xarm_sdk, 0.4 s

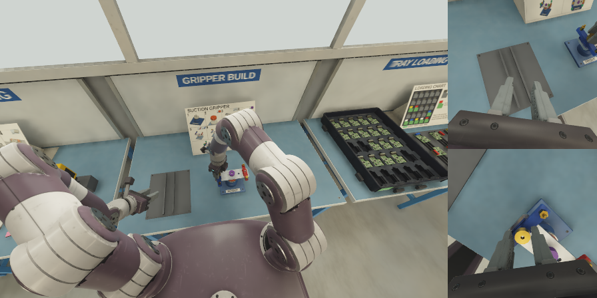R 437 -44 128, 1 1 -100, 80 -60 0, 31. L 342 256 200, 58 -31 -75, -48 -88 -1, 32. Base. Camera 16 -9 892, 60 -9 -80, -15 -99 0
right.set_servo_cartesian([436.7, -44.0, 127.8, -180.0, -0.8, 53.4])
right.set_gripper_position(284)
left.set_servo_cartesian([341.6, 256.2, 199.6, -179.5, -41.5, -29.1])
left.set_gripper_position(291)
base.move(0.0, 0.0, 0.0)

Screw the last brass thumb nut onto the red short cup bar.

right.set_servo_cartesian([436.5, -43.9, 127.1, -180.7, -0.7, 103.2])
left.set_servo_cartesian([341.6, 256.2, 199.6, -179.4, -41.5, -29.2])
base.move(-0.1, 0.0, 0.0)
